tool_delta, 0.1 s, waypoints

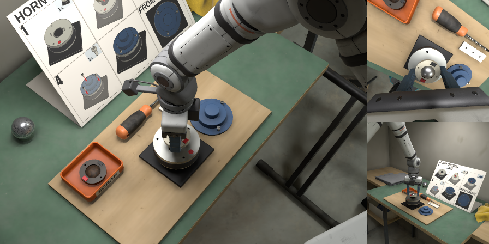R -9 917 553, 0 100 0, 7 0 100, 57. Camera 1014, 1 84 54, 100 -1 0

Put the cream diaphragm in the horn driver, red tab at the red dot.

R500500501500500500492
